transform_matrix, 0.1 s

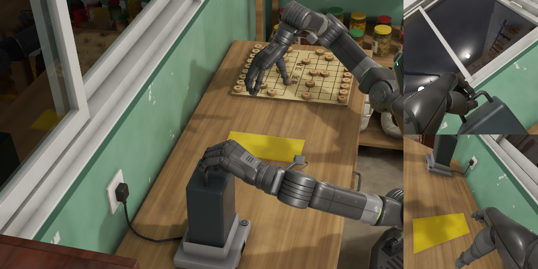R 453 -403 180, 0 0 -100, 100 0 0, 96, tips 15 -12 123, 21 106 124, 4 106 125, -13 107 122, -28 104 102. L 839 -68 268, 50 -71 -50, -24 44 -87, 0, tips 16 -36 125, 22 -55 125, 3 -48 124, -12 -47 121, -27 -55 108. Camera 1343 969 1153, -35 -74 -57, -88 47 -7
right matrix: 0.002 1.000 -0.003 0.453 1.000 -0.002 0.005 -0.403 0.005 -0.003 -1.000 0.180; gripper: 0.096; thumb: 0.015 -0.012 0.123; index: 0.021 0.106 0.124; middle: 0.004 0.106 0.125; ring: -0.013 0.107 0.122; little: -0.028 0.104 0.102
left matrix: -0.832 -0.241 0.500 0.839 -0.553 0.438 -0.708 -0.068 -0.048 -0.866 -0.498 0.268; gripper: 0.000; thumb: 0.016 -0.036 0.125; index: 0.022 -0.055 0.125; middle: 0.003 -0.048 0.124; ring: -0.012 -0.047 0.121; little: -0.027 -0.055 0.108

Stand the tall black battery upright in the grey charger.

right matrix: 0.002 1.000 -0.001 0.453 1.000 -0.002 0.004 -0.402 0.004 -0.001 -1.000 0.182
left matrix: -0.823 -0.264 0.503 0.818 -0.567 0.441 -0.696 -0.043 -0.038 -0.858 -0.513 0.282; gripper: 0.014; thumb: 0.016 -0.029 0.123; index: 0.022 -0.067 0.125; middle: 0.003 -0.063 0.124; ring: -0.013 -0.065 0.121; little: -0.028 -0.065 0.109
